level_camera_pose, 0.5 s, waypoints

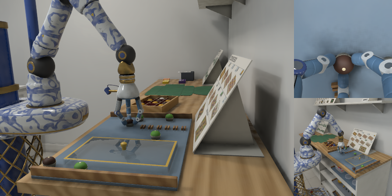R -78 276 975, 1 100 0, 80 -1 60, 28, tips 0 -21 146, 20 12 146, -18 11 147. Base. Camera 307, -1 19 98, 100 4 0
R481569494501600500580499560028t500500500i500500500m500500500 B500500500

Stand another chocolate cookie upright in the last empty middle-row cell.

R481562495501600500580499560013t500506498i492495497m509494496
